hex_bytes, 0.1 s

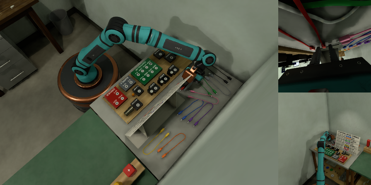R 215 1010 509, -57 64 -52, 67 -1 -74, 27. Camera 1019, -6 90 43, 100 7 0

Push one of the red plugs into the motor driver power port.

80C7F47FF8158197E7C23
